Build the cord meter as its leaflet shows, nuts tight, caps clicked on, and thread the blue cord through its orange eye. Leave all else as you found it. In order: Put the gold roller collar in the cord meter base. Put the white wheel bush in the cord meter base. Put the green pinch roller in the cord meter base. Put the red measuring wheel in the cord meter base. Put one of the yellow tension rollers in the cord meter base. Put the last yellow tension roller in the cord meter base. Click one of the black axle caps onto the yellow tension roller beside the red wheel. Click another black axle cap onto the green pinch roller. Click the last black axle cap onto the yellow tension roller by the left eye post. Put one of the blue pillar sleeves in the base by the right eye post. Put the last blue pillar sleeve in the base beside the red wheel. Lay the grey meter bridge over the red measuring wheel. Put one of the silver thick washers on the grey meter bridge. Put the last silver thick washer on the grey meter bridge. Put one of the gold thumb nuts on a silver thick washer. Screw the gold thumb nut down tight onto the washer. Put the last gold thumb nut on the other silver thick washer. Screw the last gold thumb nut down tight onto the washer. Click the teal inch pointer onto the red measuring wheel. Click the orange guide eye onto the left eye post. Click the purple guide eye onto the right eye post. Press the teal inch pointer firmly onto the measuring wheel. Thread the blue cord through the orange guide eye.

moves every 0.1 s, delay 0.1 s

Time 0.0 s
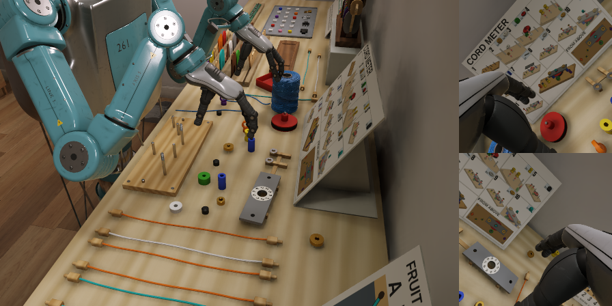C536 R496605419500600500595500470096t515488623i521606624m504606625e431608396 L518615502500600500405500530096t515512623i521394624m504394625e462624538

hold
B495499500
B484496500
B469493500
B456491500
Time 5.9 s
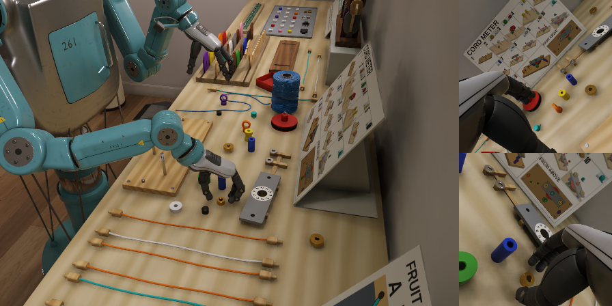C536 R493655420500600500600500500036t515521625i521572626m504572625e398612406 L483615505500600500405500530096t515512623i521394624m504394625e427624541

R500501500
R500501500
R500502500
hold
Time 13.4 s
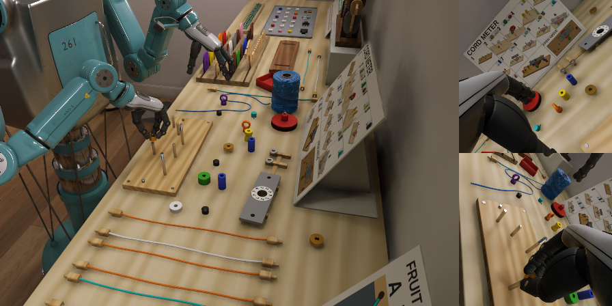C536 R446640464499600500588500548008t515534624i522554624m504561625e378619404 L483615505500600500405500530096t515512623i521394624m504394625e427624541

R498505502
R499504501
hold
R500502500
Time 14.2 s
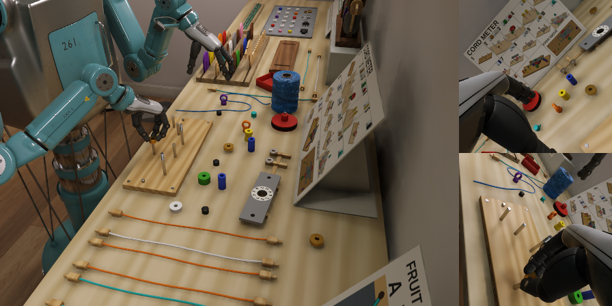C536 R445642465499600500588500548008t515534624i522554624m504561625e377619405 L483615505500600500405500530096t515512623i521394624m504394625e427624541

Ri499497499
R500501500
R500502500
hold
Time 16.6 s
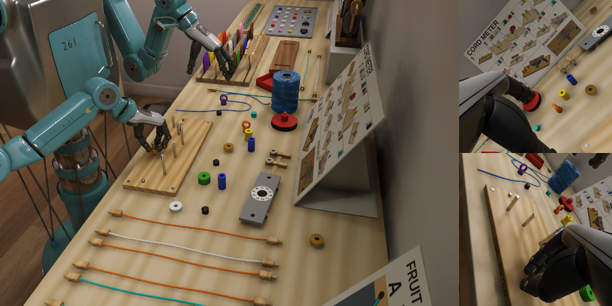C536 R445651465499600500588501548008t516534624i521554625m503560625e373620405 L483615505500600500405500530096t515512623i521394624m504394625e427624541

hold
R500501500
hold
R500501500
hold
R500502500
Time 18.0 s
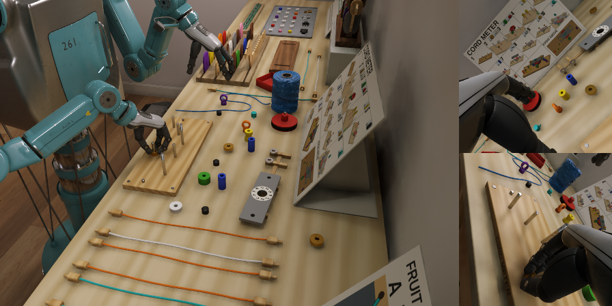C536 R445653465500600500588500548007t516535624i521554625m503560625e372620405 L483615505500600500405500530096t515512623i521394624m504394625e427624541

Rt498514495m501490496
hold
hold
Rt499508497i500498499m501494497
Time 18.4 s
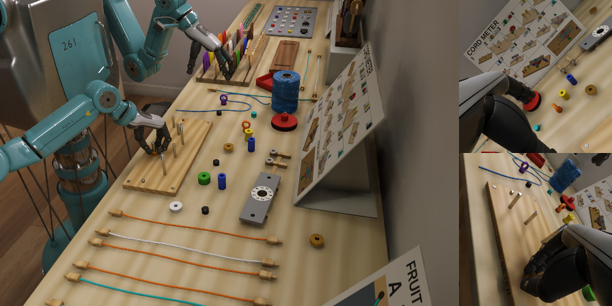C536 R445653465500600500588500548007t516535624i521554625m503560625e372620405 L483615505500600500405500530096t515512623i521394624m504394625e427624541

Rt500501500i500499500m500499500
Rt500499500i500501500m500501500
Rt500499500i500502500m500501500
Rt500499500i500503500m500502500
Rt500498500i500503500m500502500
Rt500497500i500504500m500503500
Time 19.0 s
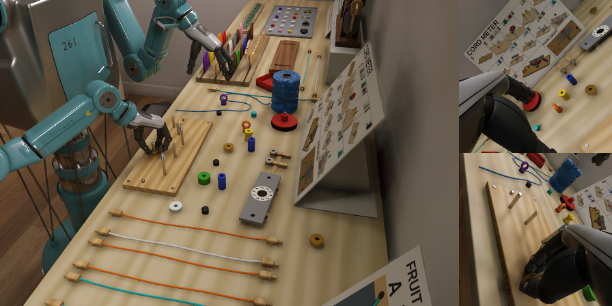C536 R445653465500600500588500548012t516532624i521556625m503562625e372620405 L483615506500600500405500530096t515512623i521394624m504394625e427624541

Rt500496500i500502500
hold
hold
Rt500494500i500507500m500504500
R500500500t500492500i500509500m500506500
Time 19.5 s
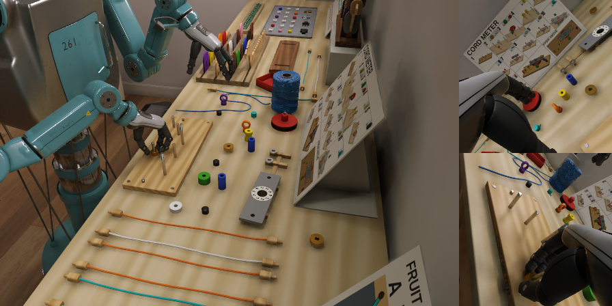C536 R445653465499600500588501548018t515529624i521559625m503565625e372620405 L483615505500600500405500530096t515512623i521394624m504394625e427624541

Rt500491500
Rt500495500m501503500
R500499500t500501501i500502501
Rt500503501
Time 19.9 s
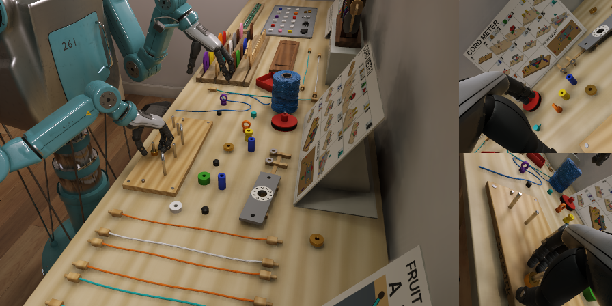C536 R445653465500600500588500548033t515521624i521568625m504570625e372620405 L483615505500600500405500530096t515512623i521394624m504394625e427624541

Rm500499500
Rt500502500
hold
hold
R500494500
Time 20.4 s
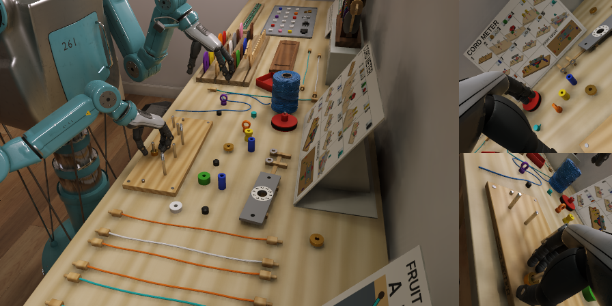C536 R445653465500600500588500548031t516524625i521569626m504570625e372620405 L483615505500600500405500530096t515512623i521394624m504394625e427624541

R500488500
R500481500
R500476500
R501472500
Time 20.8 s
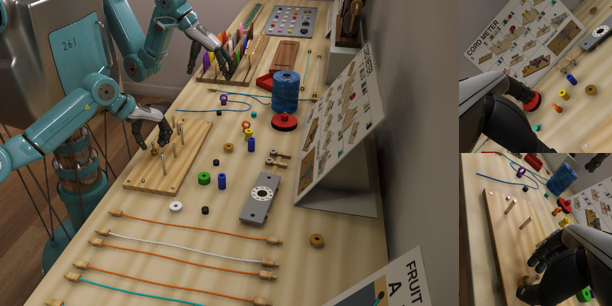C536 R445647465500600500588500548031t516524625i521569626m504570625e374620405 L483615505500600500405500530096t515512623i521394624m504394625e427624541

R501471499t500499500i500501500m500501501
R503475493500501500500
R505481487500502500500t500498500i500502500m500502500
R508489479500504500500t500498500i500502500m500502500
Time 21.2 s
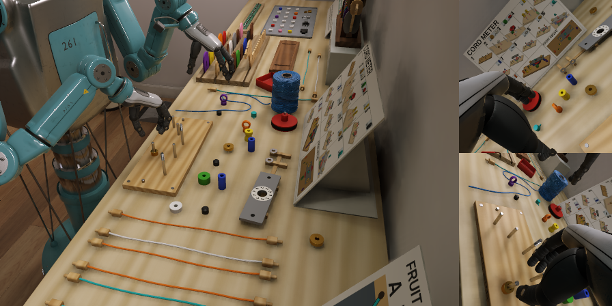C536 R446636463500600500588500547032t515523625i521570626m504571626e379618404 L483615506500600500405500530096t515512623i521394624m504394625e427624541

R511495473500505500500
R513498470500505500500t500497500i500503500m500503500
R513498470500504500500t500499500i500502500m500501500
R512498470500504500500t500496500i500504500m500504500
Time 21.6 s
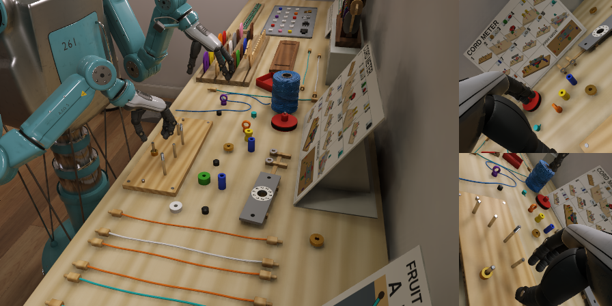C536 R451633451500600500591500541038t515521625i521573626m504573626e379615399 L483615505500600500405500530096t515512623i521394624m504394625e427624541

R512499470500505500500t500498500i500501500m500501500
R512499470500505500500t500496500i500503500m500503500
R512499470500505500500
R513498470499505500500
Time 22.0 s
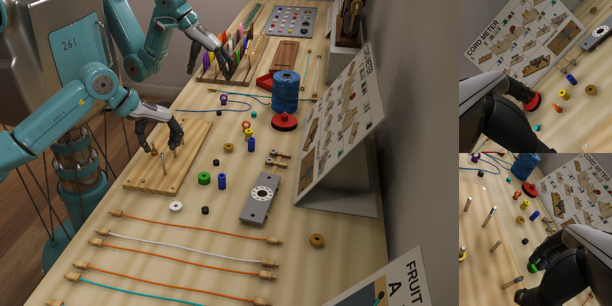C536 R456633439500600500594500535044t515517625i521576626m504576626e378611394 L483615505500600500405500530096t515512623i521394624m504394625e427624541

R512499471499504500500
R512503472500503500500
R512508473
R511512473
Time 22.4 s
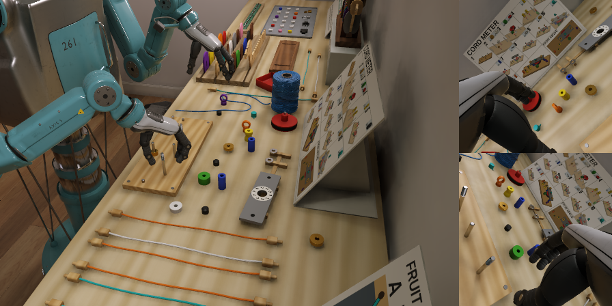C536 R461633428499600500595501530046t515516625i521577626m504577626e377608390 L483615505500600500405500530096t515512623i521394624m504394625e427624541

R510515474
R509518478
R506521483
R503523491
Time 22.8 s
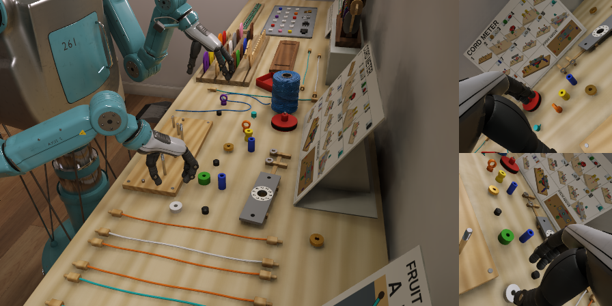C536 R466640416499600500596501529046t515516625i521577626m504577626e376606388 L483615505500600500405500530096t515512623i521394624m504394625e427624541

R501522497
R500517500
R500512500
R500506500
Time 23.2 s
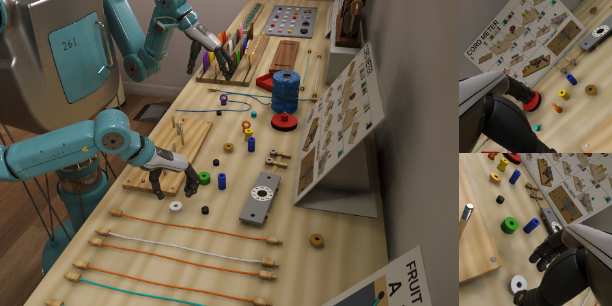C536 R467648415499600500596501529046t515516625i521577626m504577626e375608390 L483615505500600500405500530096t515512623i521394624m504394625e427624541

hold
hold
R500501500
R499503500
R499505500
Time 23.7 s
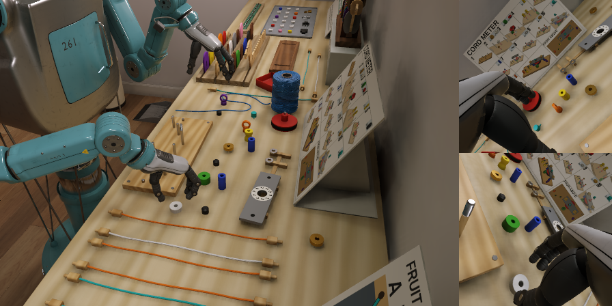C536 R467649415500600500596500529046t515516625i521577626m504577626e375608390 L483615505500600500405500530096t515512623i521394624m504394625e427624541

R499506500
R499507500
R500508500
R500508500
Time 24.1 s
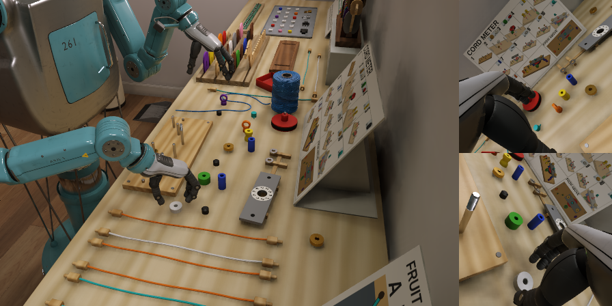C536 R466652415499600500596500529046t515516625i521577626m504577626e374609391 L483615505500600500405500530096t515512623i521394624m504394625e427624541

R500508500
R500507499
R500505499
R500504500
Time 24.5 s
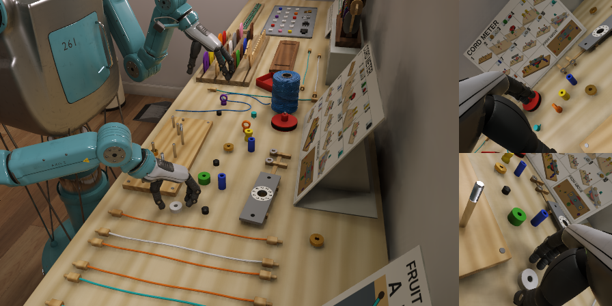C536 R466655414499600500596500529046t515516625i521577626m504577626e374610392 L483615505500600500405500530096t515512623i521394624m504394625e427624541

R500503500
hold
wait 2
Rt500507500i500494500m500494500
hold
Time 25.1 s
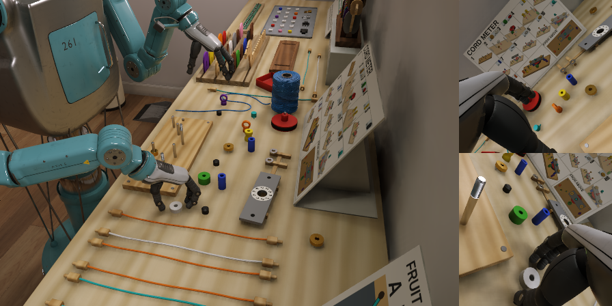C536 R466656414499600500596500529046t515516625i521577626m504577626e374610392 L483615505500600500405500530096t515512623i521394624m504394625e427624541

Rt500506500i500494500m500494500
Rt500506500i500494500m500494500
Rt500505500i500494500m500494500
Rt500505500i500494500m500494500
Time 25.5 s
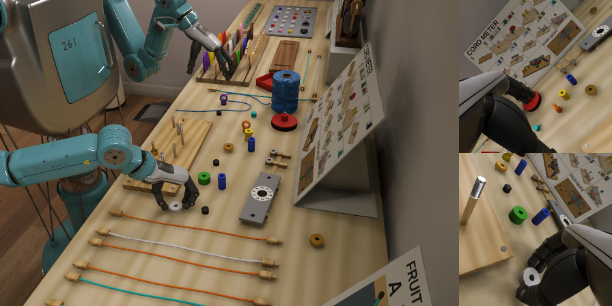C536 R466656414499600500596500529031t515524625i521570626m504570626e374610392 L483615505500600500405500530096t515512623i521394624m504394625e427624541

Rt500506500i500493500m500494500
Rt500501499i500496499m500500499
Rt500507498i500496499m500498499
Rt501512497i499495498m500497498
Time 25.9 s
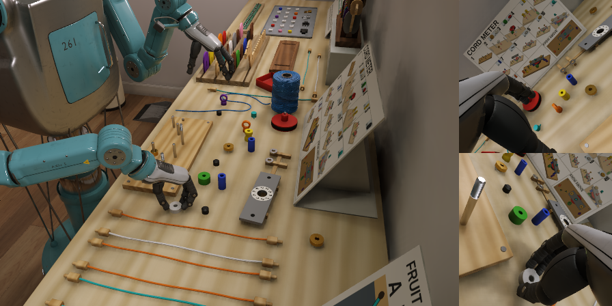C536 R466656415500600500596500529024t515526625i521564626m504565626e374610392 L483615506500600500405500530096t515512623i521394624m504394625e427624541

hold
Ri499494498m500495498
hold
hold
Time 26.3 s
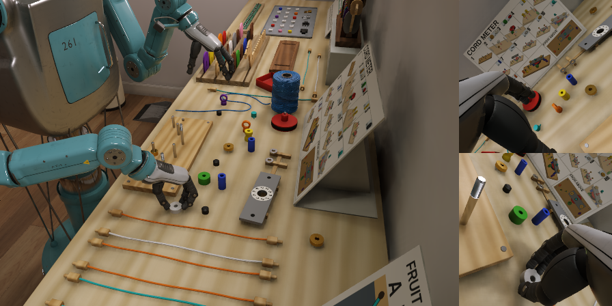C536 R466656414499600500596500529021t515528624i521563625m504566625e374610392 L483615505500600500405500530096t515512623i521394624m504394625e427624541

hold
hold
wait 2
R500495500
R500489500
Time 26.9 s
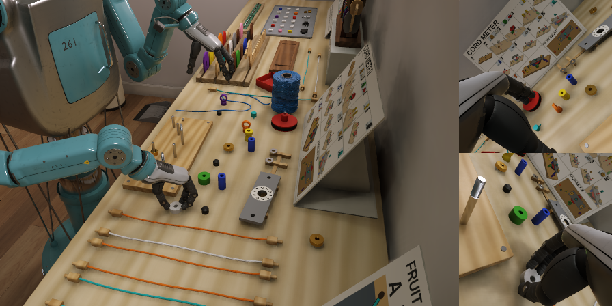C536 R466656414499600500596500529021t515528625i521563625m504565625e374610392 L483615505500600500405500530096t515512623i521394624m504394625e427624541

R500481500
R500476500
R500472500
R500471502
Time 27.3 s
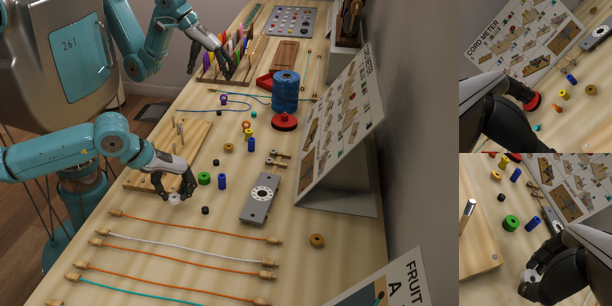C536 R466649414500600500596500529021t515528625i521563625m504565625e374608390 L483615505500600500405500530096t515512623i521394624m504394625e427624541

R500474508
R500479516
R500483524
R500486528
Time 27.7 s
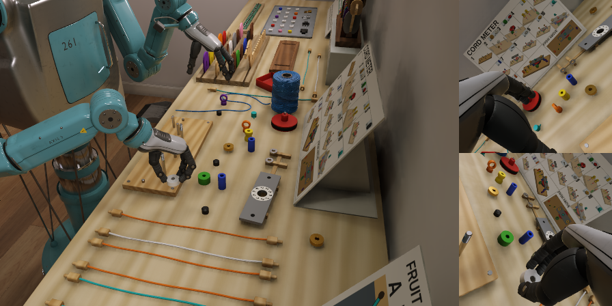C536 R466637419500600500596500529021t515528625i521563625m504565625e377606389 L483615505500600500405500530096t515512623i521394624m504394625e427624541

R499488530
R499488530
R498491530
R497495531t500510498i500495499m501496499
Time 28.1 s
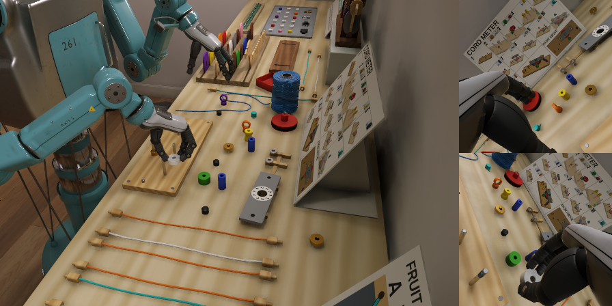C536 R465632432500600500596500529021t515528625i521563625m504565625e382608392 L483615505500600500405500530096t515512623i521394624m504394625e427624541

R496498532
R495500532
R495501531
R494502531
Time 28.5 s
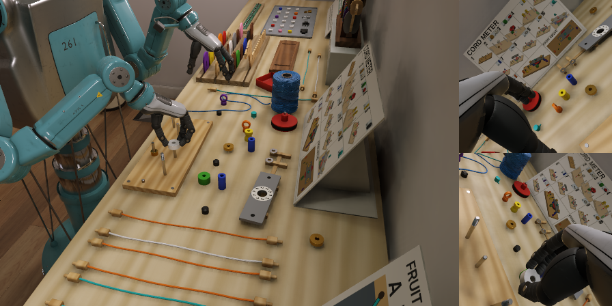C536 R463631445500600500596500529021t515528625i521563626m504566626e387612398 L483615505500600500405500530096t515512623i521394624m504394625e427624541

R495502532
R495503530
R496505523
R497509516
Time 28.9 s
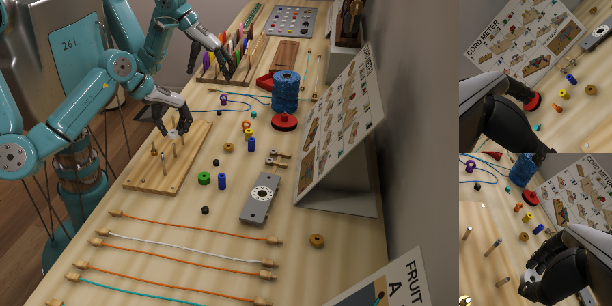C536 R461632458499600500596500529021t515528625i521563626m504566626e390616406 L483615506500600500405500530096t515512623i521394624m504394625e427624541

R499511508
R500509502
R500506500
hold
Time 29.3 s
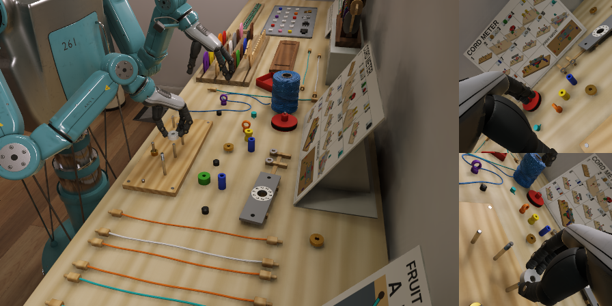C536 R460636461499600500596501529021t515528625i521563626m504566626e389617408 L483615505500600500405500530096t515512623i521394624m504394625e427624541

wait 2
R500501500
R500503499
R500505499t502510497
R500505500
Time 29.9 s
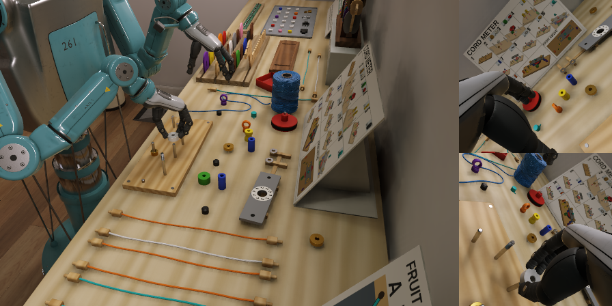C536 R460637461499600500596500529021t515528625i521563626m504566626e389618408 L483615505500600500405500530096t515512623i521394624m504394625e427624541

R500505500
R500505500
R500505500
R500504500
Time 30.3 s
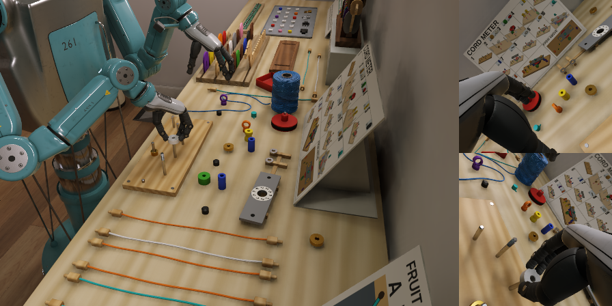C536 R460639461500600500596500529021t516529624i521563626m504566626e388618408 L483615505500600500405500530096t515512623i521394624m504394625e427624541

hold
R500502500
R500502500
R500502500
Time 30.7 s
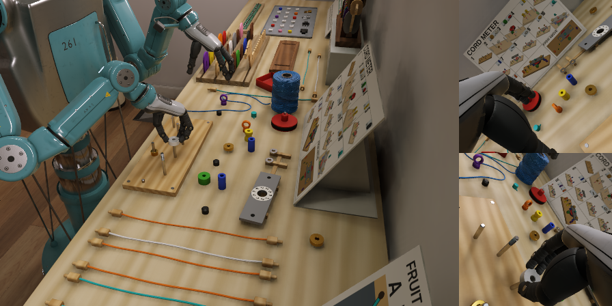C536 R461640461500600500596500529021t516529624i521563626m504566626e387618408 L483615505500600500405500530096t515512623i521394624m504394625e427624541

R500502500
R500502500
R500502500
hold
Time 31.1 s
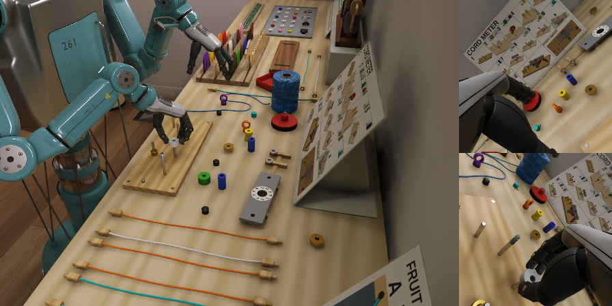C536 R461642461499600500596500529021t516529624i521563626m504566626e387619408 L483615505500600500405500530096t515512623i521394624m504394625e427624541

R500502500
R500502500
R500502500
R500502500
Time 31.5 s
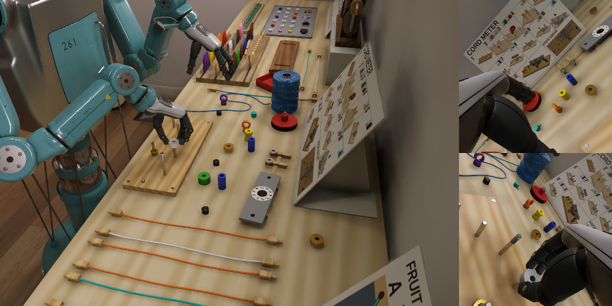C536 R460642461499600500596500529021t516529624i521563626m504566626e386619408 L483615505500600500405500530096t515512623i521394624m504394625e427624541

R500503500
R500504500
R500505500
R500506500t500509498
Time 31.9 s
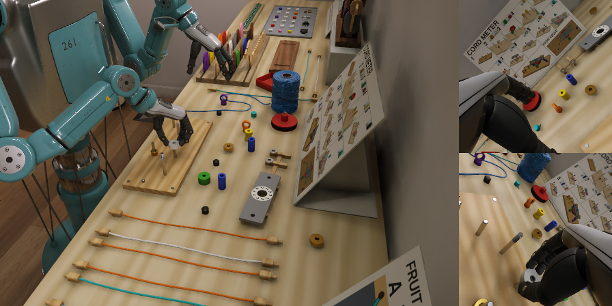C536 R460644461499600500596500529021t516529624i521563626m504566626e386619409 L483615505500600500405500530096t515512623i521394624m504394625e427624541

R500506500
R500506500
R500506500
R500506500
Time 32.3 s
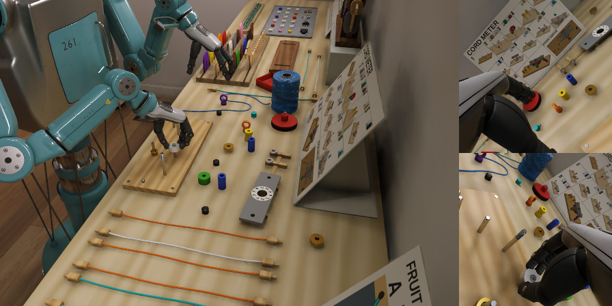C536 R460646461499600500596500529021t516528624i521563626m504566626e385619409 L483615505500600500405500530096t515512623i521394624m504394625e427624541

R500506500
R500506500
R500506500
R500505500
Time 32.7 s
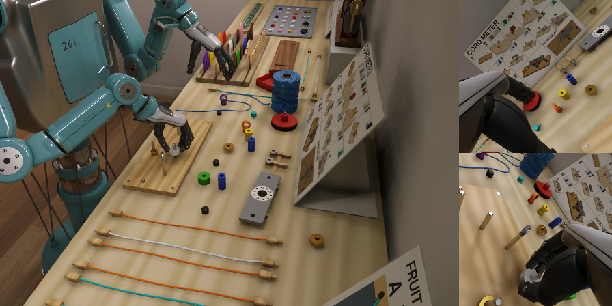C536 R460649461499600500596501529021t515528624i521563626m504566626e384620409 L483615505500600500405500530096t515512623i521394624m504394625e427624541

R500505500
R500506500
R500505500
R500503500
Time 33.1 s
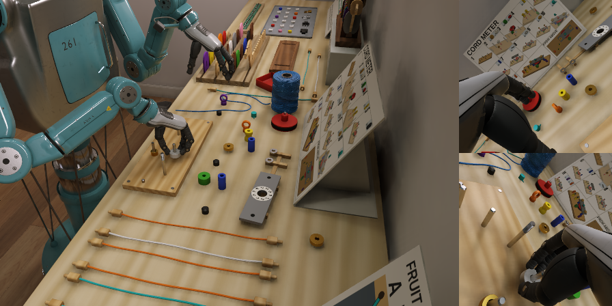C536 R460651461499600500596500529021t515528624i521563626m504566626e383620409 L483615505500600500405500530096t515512623i521394624m504394625e427624541

R500502500
R500502500
hold
R500501500
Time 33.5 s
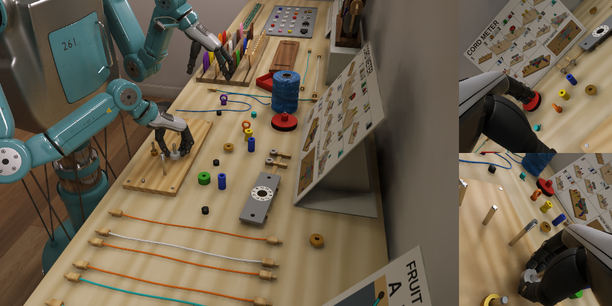C536 R460652461499600500596500529021t515528624i521563626m504566626e382620409 L483615505500600500405500530096t515512623i521394624m504394625e427624541

R500502500
hold
R500502500
Rt501511497i500494498m500495498
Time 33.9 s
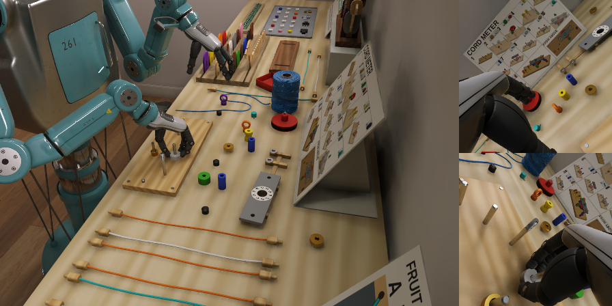C536 R460653461500600500596500529021t515528624i521563625m504565625e382620409 L483615505500600500405500530096t515512623i521394624m504394625e427624541

R500500500t501513497i500493498
Rm500494498
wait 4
Rt501511497i499494498m500496499
Rt500504499i500498499m500498499
Rt500499500i500501500m500501500
Rt500499500i500501500m500501500
Rt500498500i500502500m500502500
Rt500498500i500502500m500502500
Rt500496500i500506500m500505500
